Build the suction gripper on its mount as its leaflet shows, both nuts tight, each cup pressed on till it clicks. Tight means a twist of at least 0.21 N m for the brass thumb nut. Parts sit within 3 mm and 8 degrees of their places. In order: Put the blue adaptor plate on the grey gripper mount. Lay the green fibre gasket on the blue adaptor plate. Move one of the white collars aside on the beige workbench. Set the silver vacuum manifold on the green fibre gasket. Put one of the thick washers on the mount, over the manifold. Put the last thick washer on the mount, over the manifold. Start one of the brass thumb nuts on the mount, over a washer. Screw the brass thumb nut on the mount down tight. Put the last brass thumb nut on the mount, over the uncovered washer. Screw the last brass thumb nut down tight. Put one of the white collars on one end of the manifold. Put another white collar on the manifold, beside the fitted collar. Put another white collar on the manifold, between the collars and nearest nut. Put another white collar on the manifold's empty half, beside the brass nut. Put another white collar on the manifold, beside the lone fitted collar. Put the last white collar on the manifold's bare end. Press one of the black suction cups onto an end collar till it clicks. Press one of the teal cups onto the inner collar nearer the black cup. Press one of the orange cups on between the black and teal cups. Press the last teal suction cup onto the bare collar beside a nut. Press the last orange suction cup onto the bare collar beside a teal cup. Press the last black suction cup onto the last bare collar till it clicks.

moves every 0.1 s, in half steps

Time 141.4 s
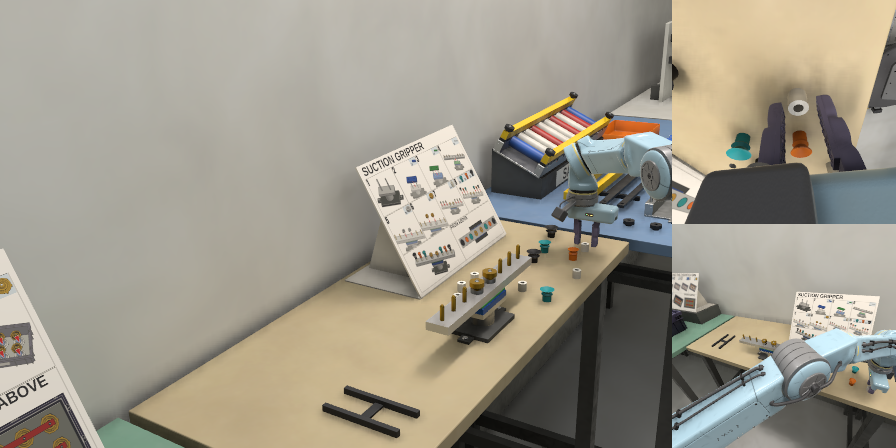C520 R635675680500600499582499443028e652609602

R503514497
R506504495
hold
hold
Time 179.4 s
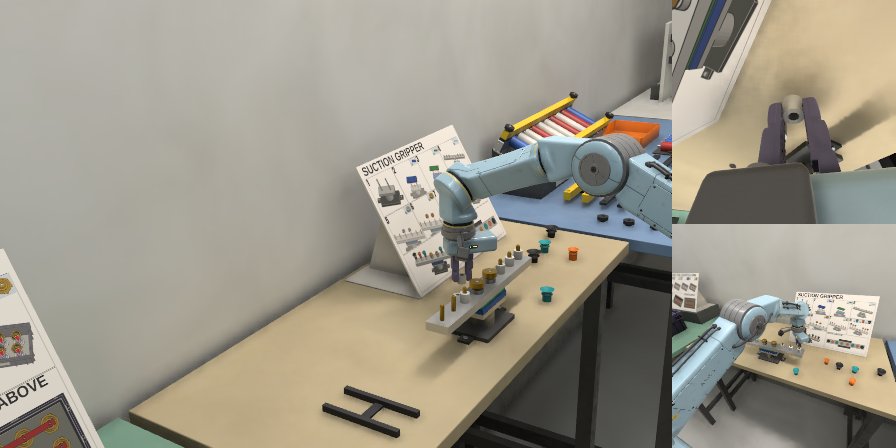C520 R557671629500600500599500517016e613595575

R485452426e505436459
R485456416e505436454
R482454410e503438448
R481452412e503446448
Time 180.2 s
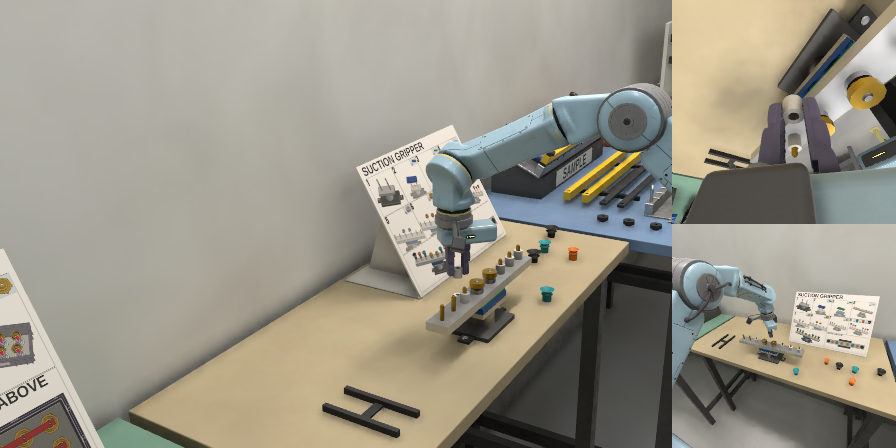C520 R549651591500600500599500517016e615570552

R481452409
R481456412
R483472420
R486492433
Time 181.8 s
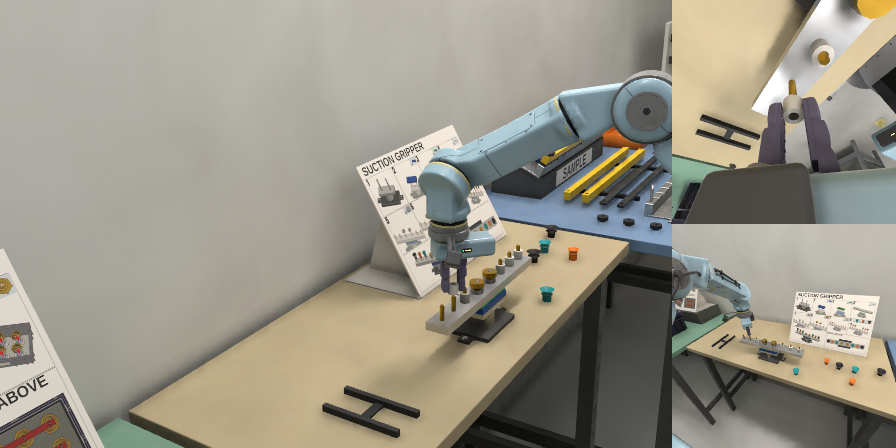C520 R544648566500600500599500517016e614564539

R501512502
R502512499
R500512500
R500512500499500498500
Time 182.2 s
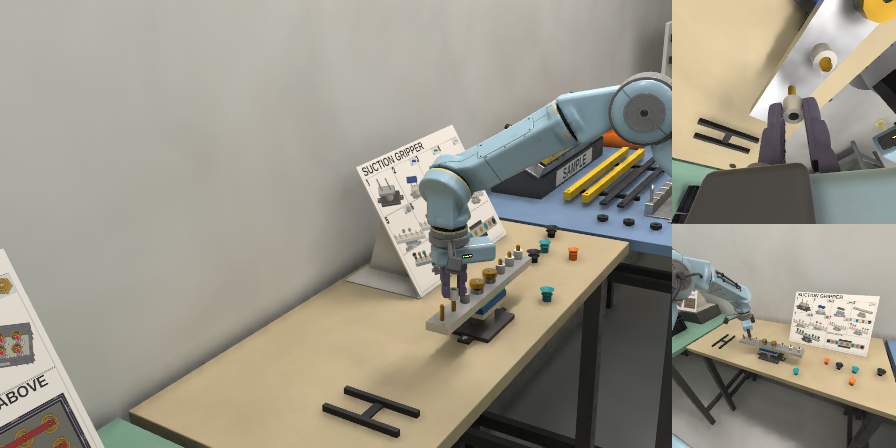C520 R544651566500600500599500517016e613565540

R501512502
R500510500
R500510500
R500510500
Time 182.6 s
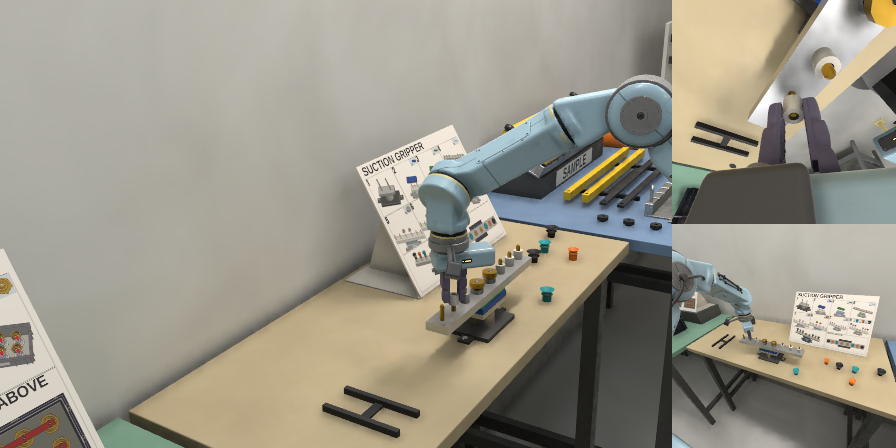C520 R544653567501600499599499517016e612566540

R500510500
R500510500
R500510500
R500510500
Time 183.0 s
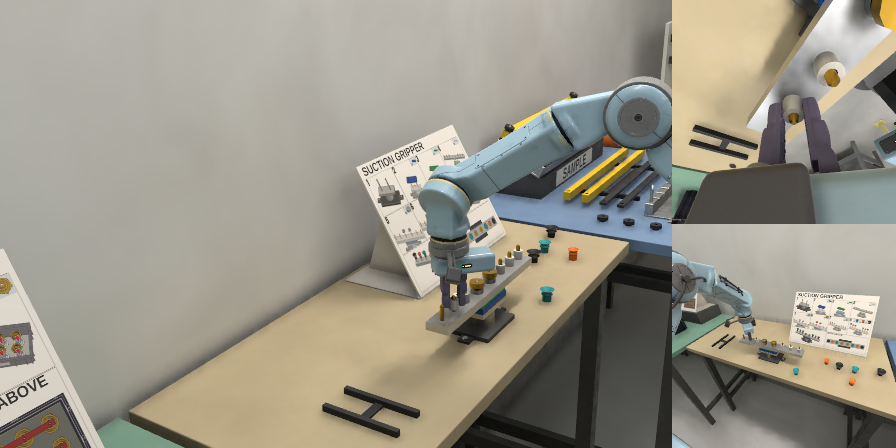C520 R544655567501600499599499517016e612567541

R500512500
hold
hold
R500502500500500500514
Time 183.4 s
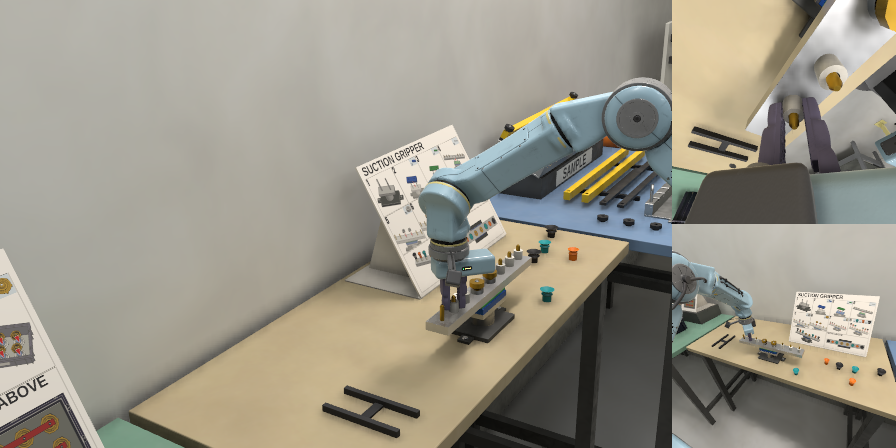C520 R544656567501600499599500517016e611567541

R500502500500500500508
R500502500
hold
hold
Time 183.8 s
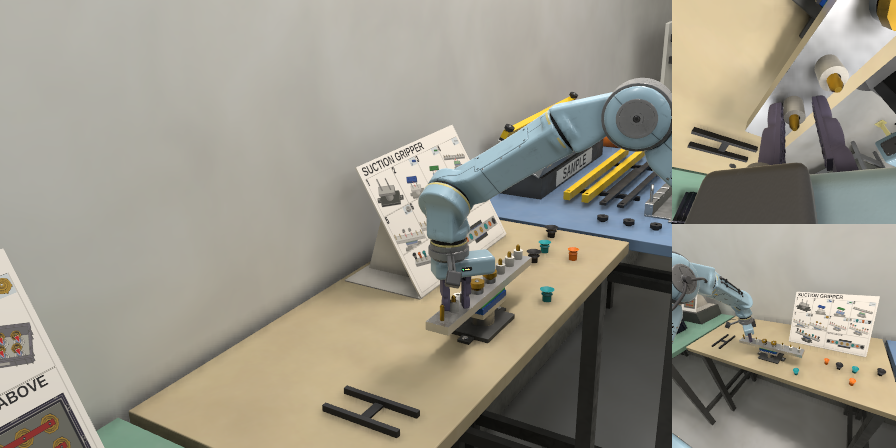C520 R544657567501600499599500517024e611567541

R499498498
R497494500500500500503
R497482500
R500466503
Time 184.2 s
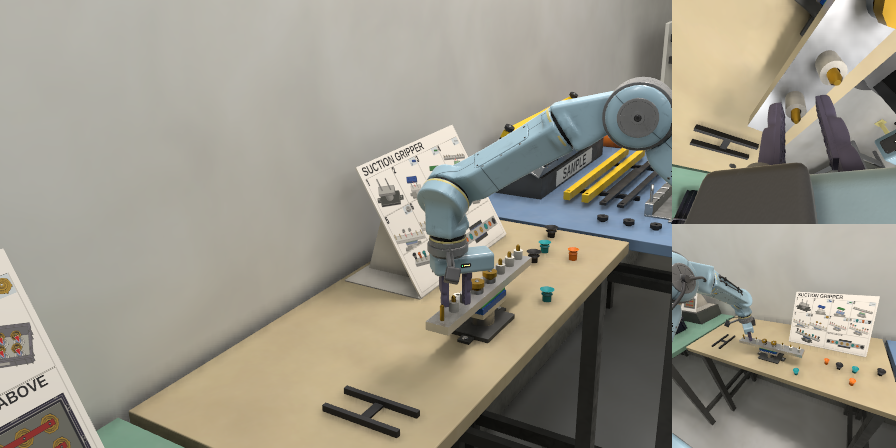C520 R544655566501600499599500517027e611567541

R503454513497500500500
R506452532494500500500
R512476561489500499500
R515502584485500497500
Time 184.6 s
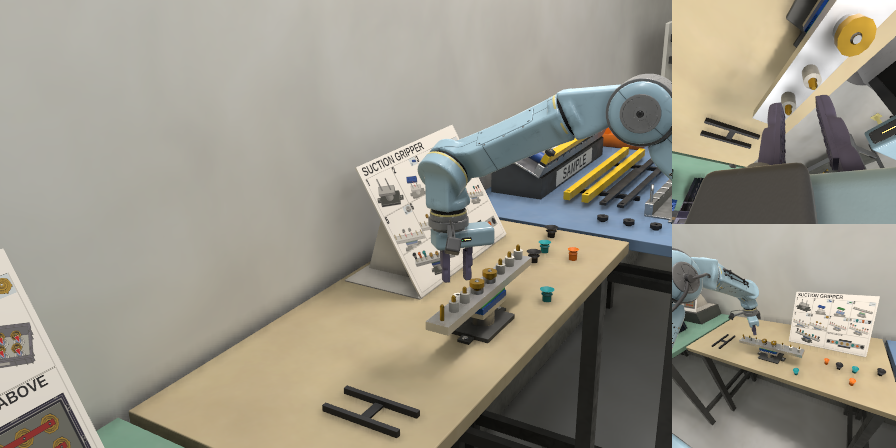C520 R546646576501600494599500517027e614566544

R519518597481500495500e497550581
R519522597479500497500
R519524597480502498500
R519526594482500497500
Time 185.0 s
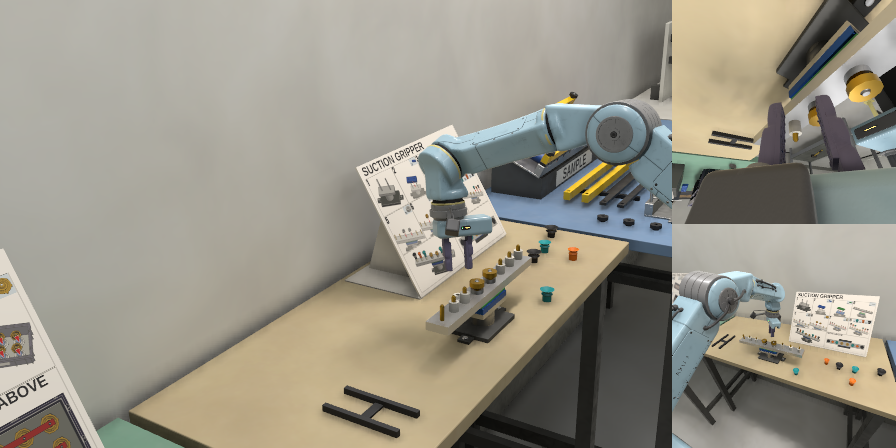C520 R550651597504598479599500517027e613579561

R518530590482500497500
R517538585483500499500
R514550567487500497500
R509558545490500498500
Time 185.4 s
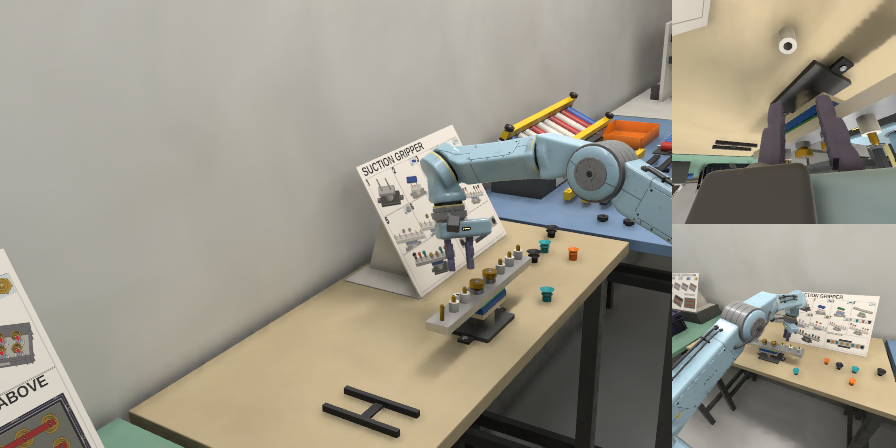C520 R553659612506595468599500517027e610599575

R502552522
R501538507
R500518500
R500506500
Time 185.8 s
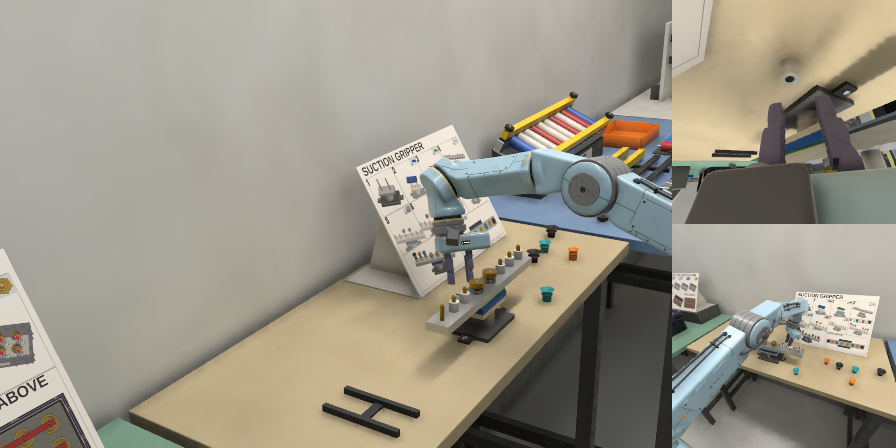C520 R553667615506594466599500517027e609606578

hold
hold
R497512503
R494526505
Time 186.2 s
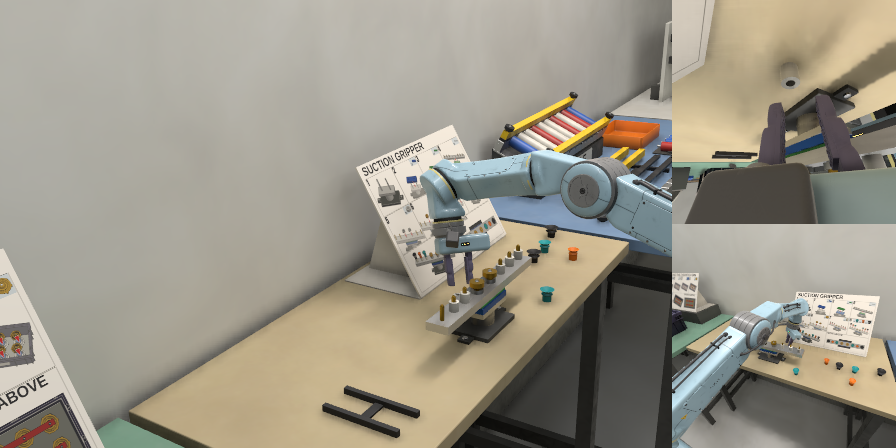C520 R553668615506594467599500517027e609607578

R494530505
R497528503
R500526500
R500524500500500500493
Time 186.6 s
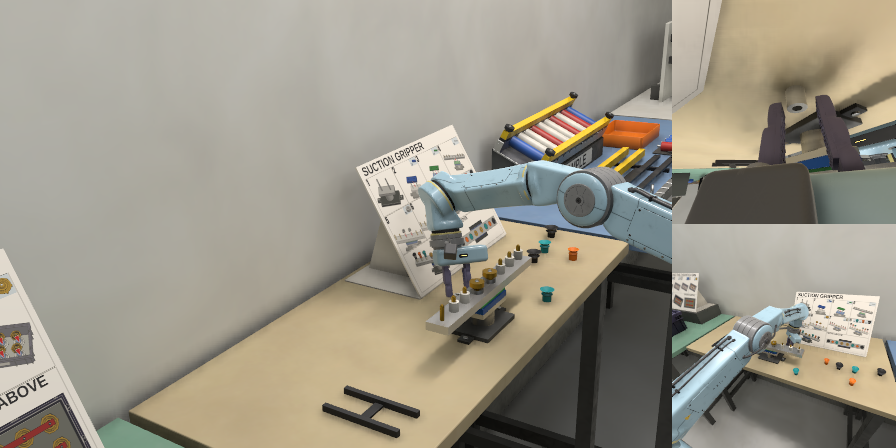C520 R552675616506594467599500517027e608612578

R504514502
R506504500
R504500502
hold
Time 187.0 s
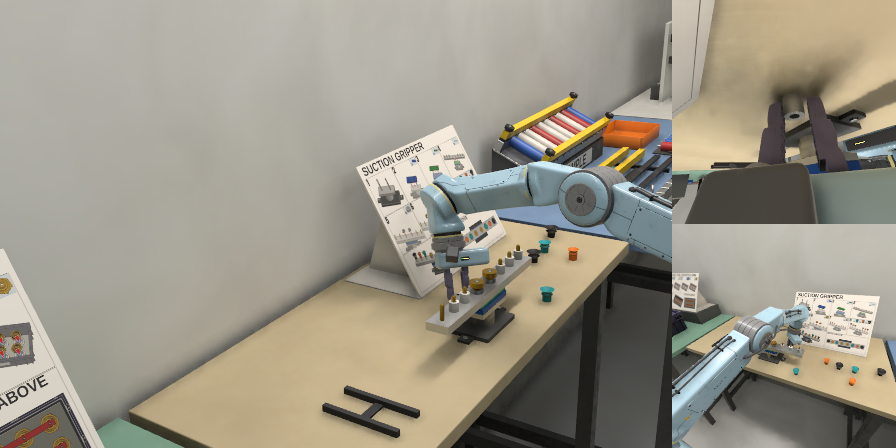C520 R553676616506594467599500517020e609612579

hold
R500498500500500500480
hold
hold
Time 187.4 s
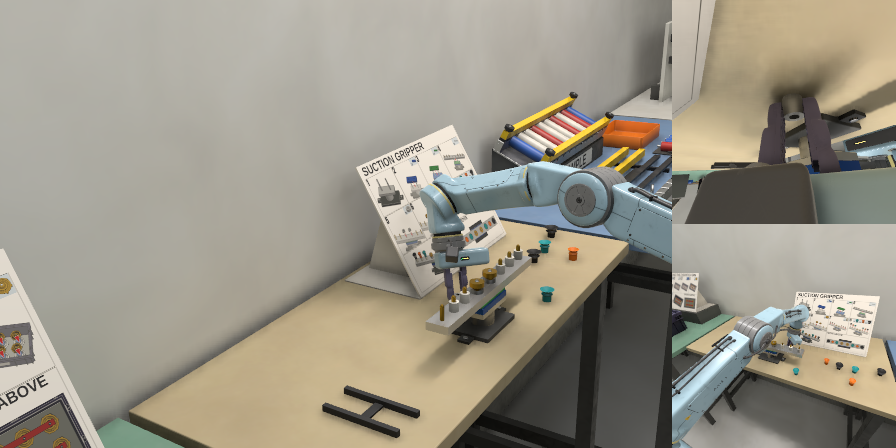C520 R553676616506594466599500517016e609612579

hold
hold
hold
hold
hold
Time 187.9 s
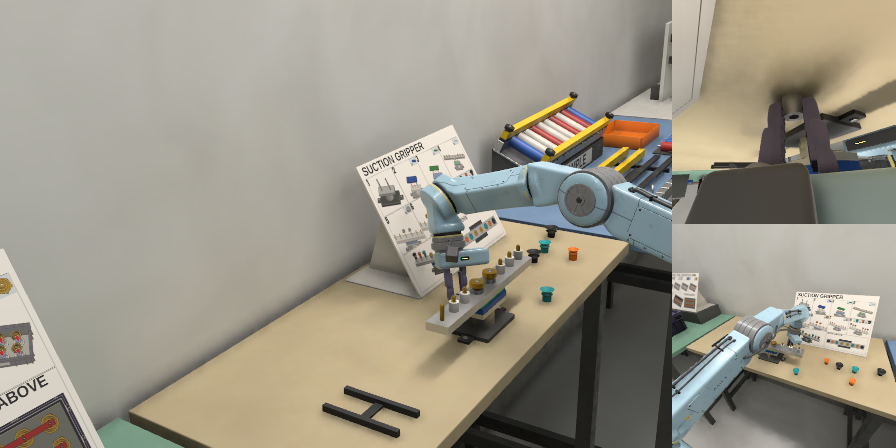C520 R553676616506594466599500517016e609612579

R500482500
R499462493
R493448470
R485446442
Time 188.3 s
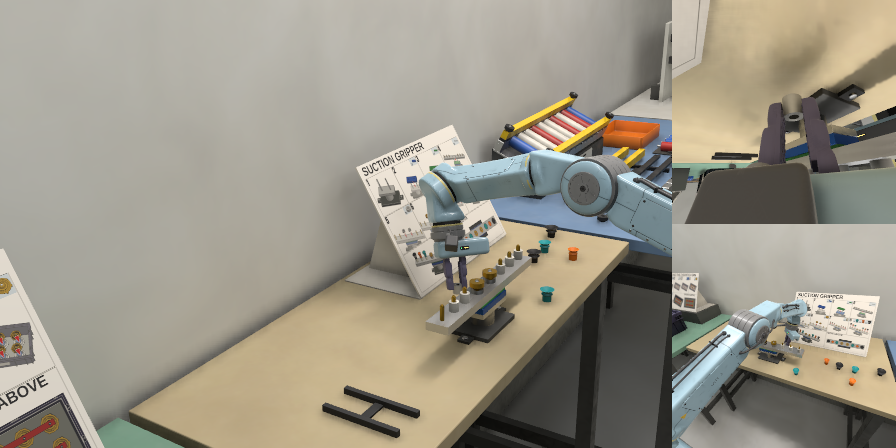C520 R552668612506594466599500517016e609606577

R477444420
R474446410
R474448404
R477450404
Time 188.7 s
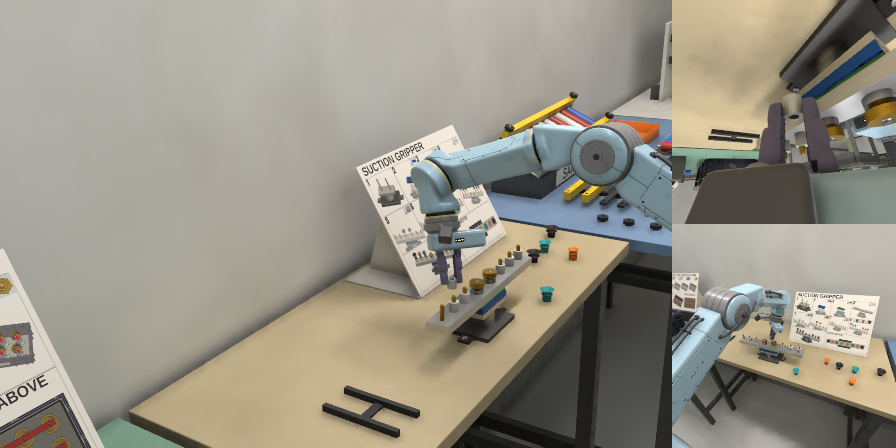C520 R547656592506594467599500517016e609589566

R478450406e505444454
R480448407
R477448407
R476452406
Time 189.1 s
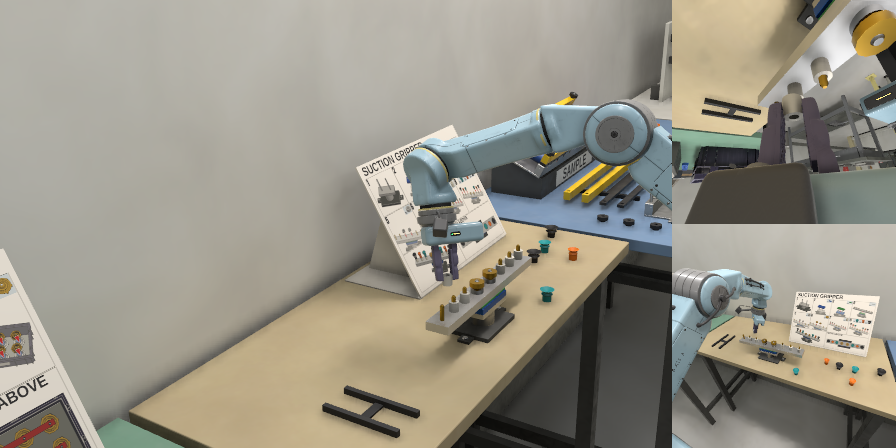C520 R542645571506594467599500517016e610577556

R478464411
R481480425
R486506452
R493524480
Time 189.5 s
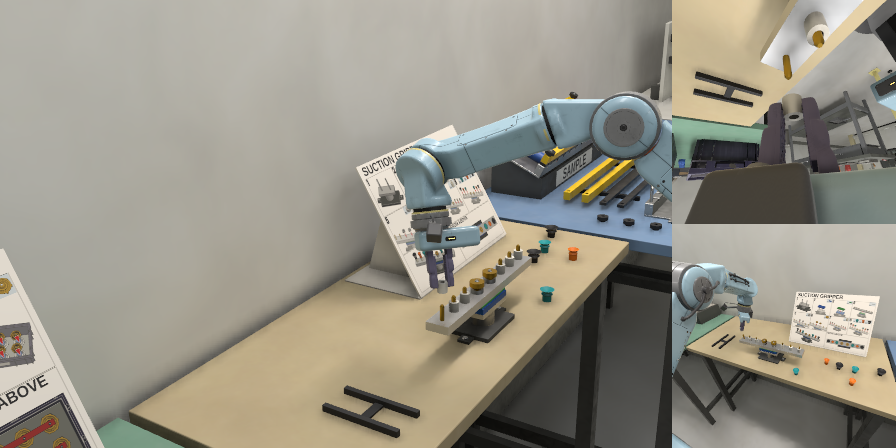C520 R538643558506594467599500517016e609573547

R500522497
hold
hold
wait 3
R498502501
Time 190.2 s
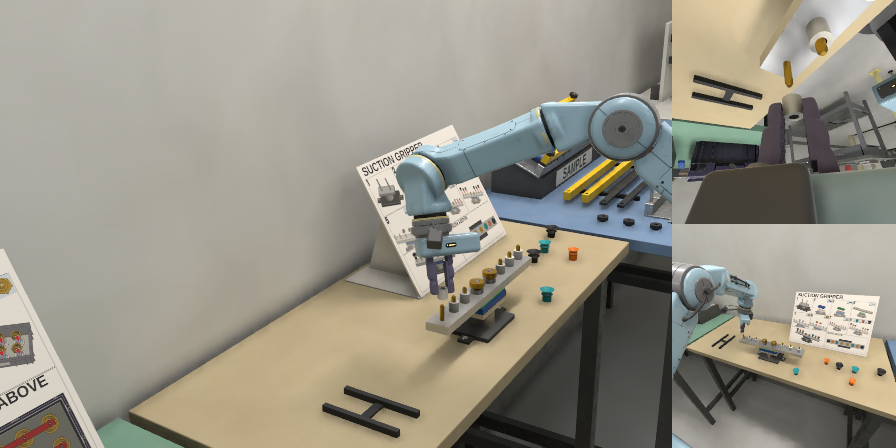C520 R538645557506594466599500517016e608573547

R498508501
R501512502497500500500
R501512502
R500510503
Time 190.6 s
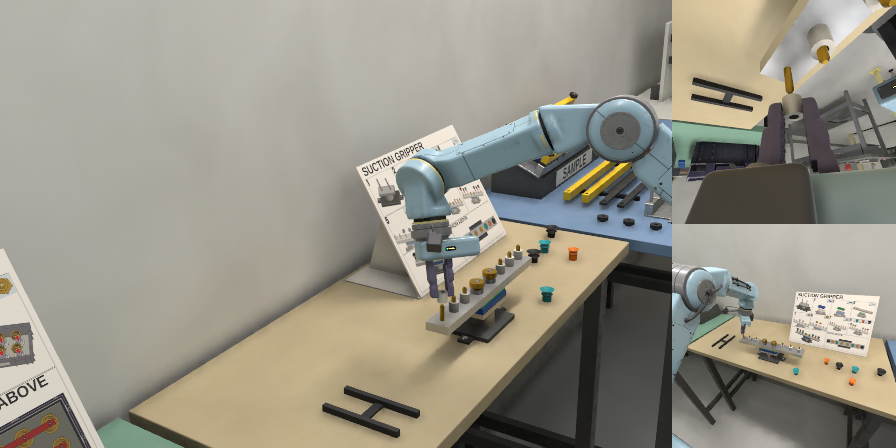C520 R538647558506594465599500517016e608574548

R498510501
R500512500
R500512500
R500510500
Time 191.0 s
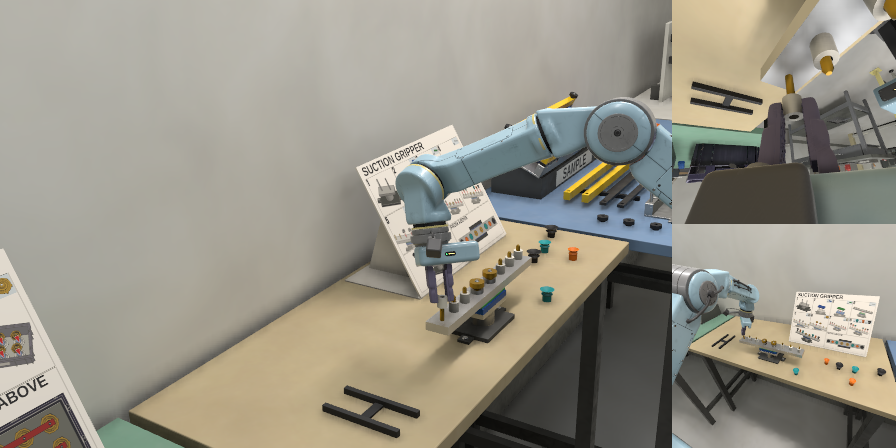C520 R538649558506594465599500517016e607575549

R500512500
R500512500
R500510500
R500510500
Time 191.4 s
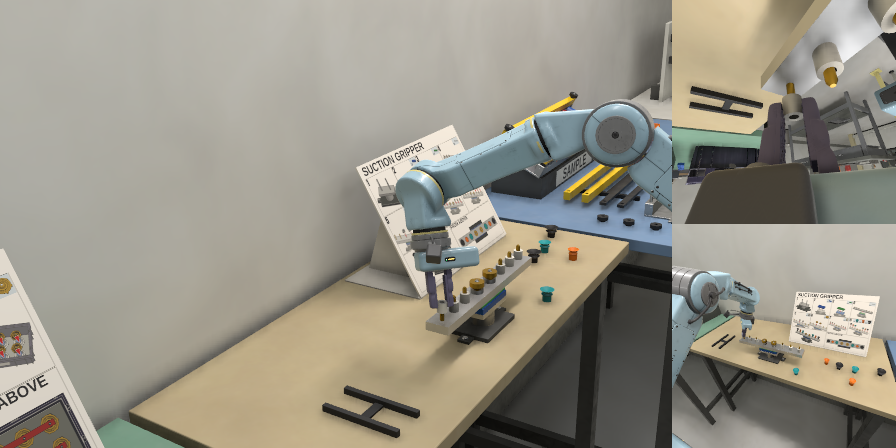C520 R538652558506594465599500517016e607576549

R500510500
R500510500
R500510500
R500512500
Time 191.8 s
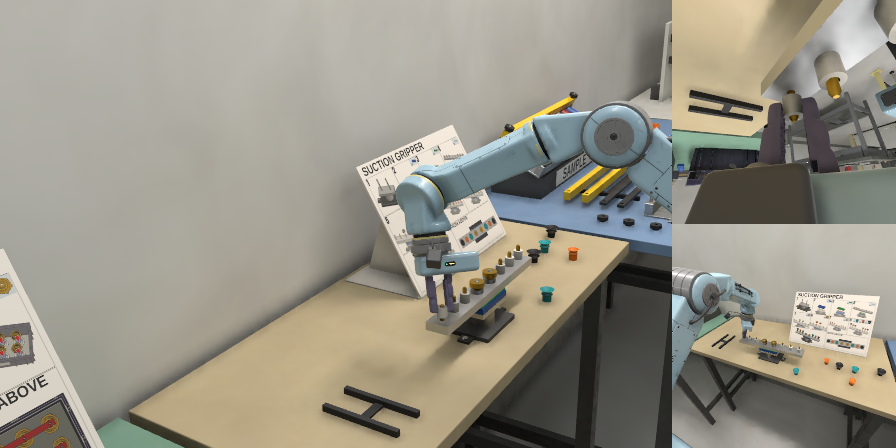C520 R538654558506594465599500517016e606577549

R500512500
R500508500
R500504500
hold
hold
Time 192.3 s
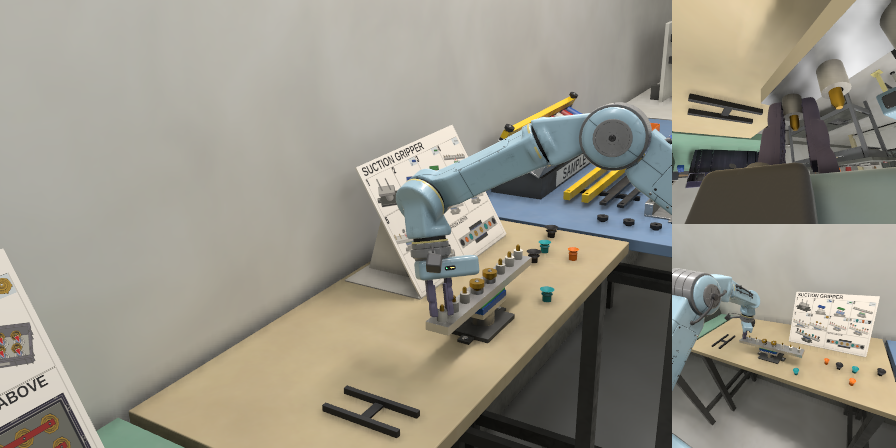C520 R538656558506594465599500517016e606577550

R500502500500500500515
R500502500500500500508
hold
hold
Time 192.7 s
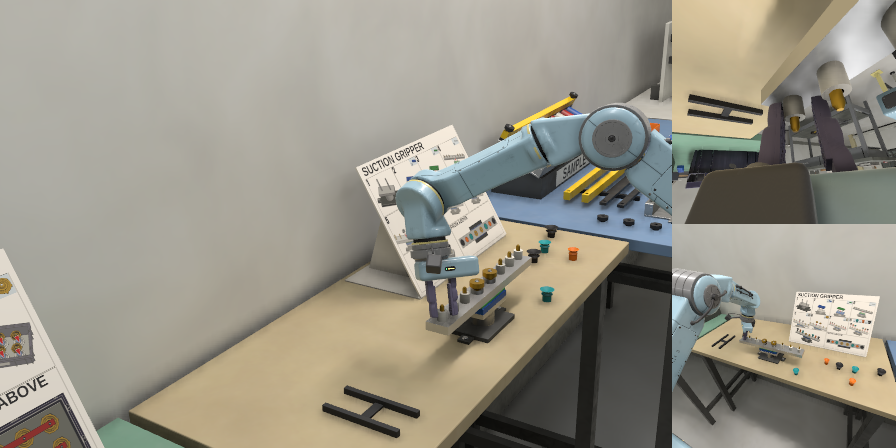C520 R538656558506594465599500517024e606577550

hold
R497498500
R497486500500500500519
R497470500
R498448501
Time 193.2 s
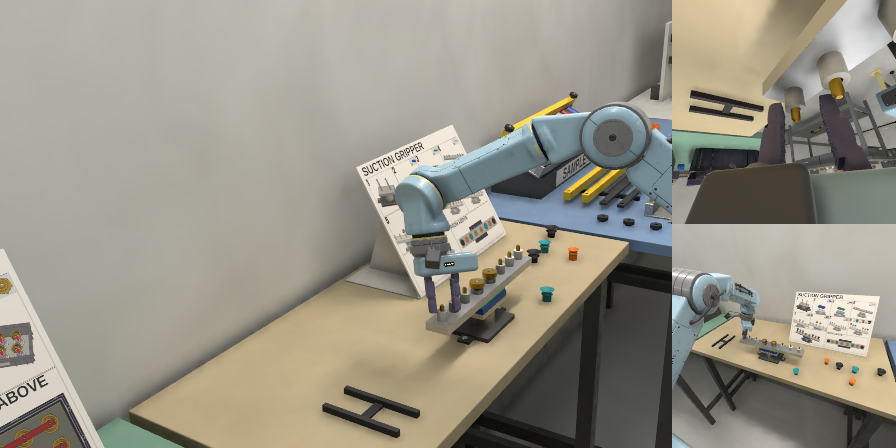C520 R538653558506594465599500517036e606577549

R501430502
R511428519503498500500
R531442550510494502500
R546466579514492501500
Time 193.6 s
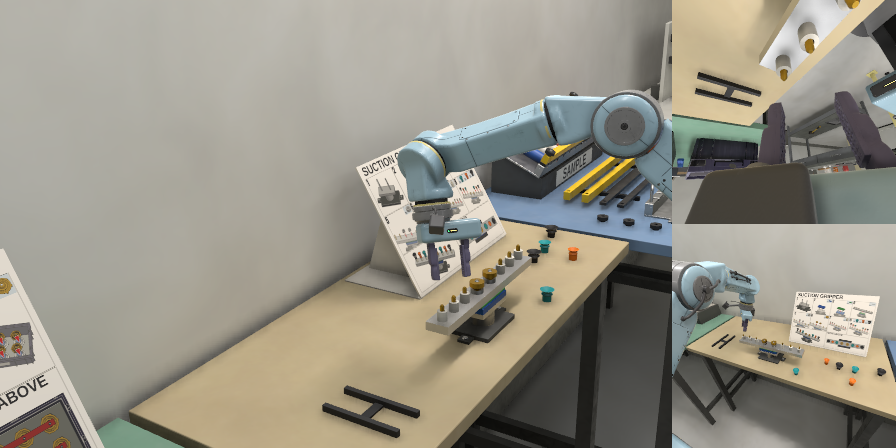C520 R540639563506595469598500519043e611571548

R556490591515490503500
R554510593517490504500
R557520596517490504500e535490533
R554522593517490504500
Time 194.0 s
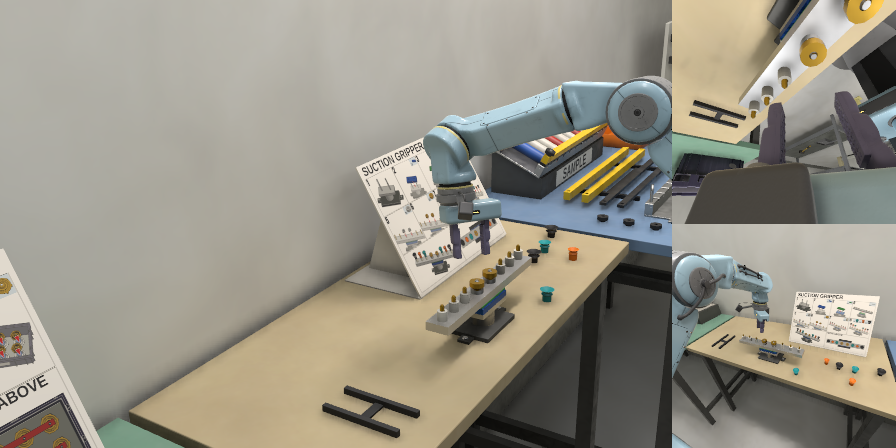C520 R551638581505598479597500525043e618568554

R554524596517490504500
R553520591517490504500
R553518594517492504500
R555518597515492506500
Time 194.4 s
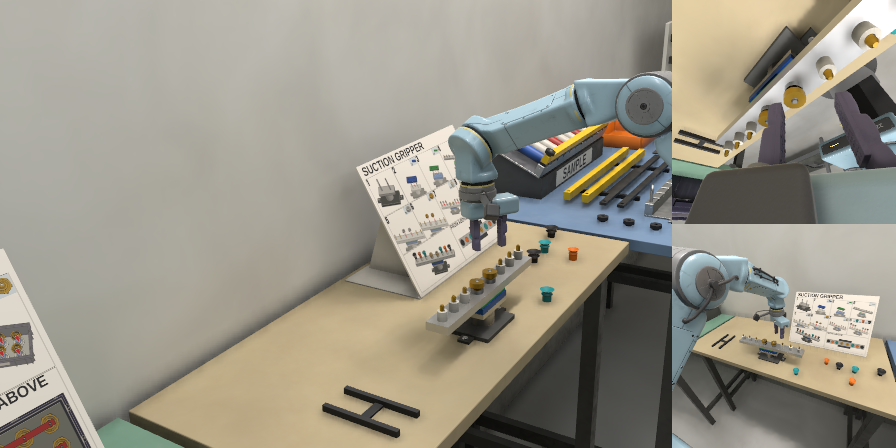C520 R565644605503600493594500533043e625568560

R553518594515490506500
R553518594516490507500
R553518591516490507500
R555518590515490506500
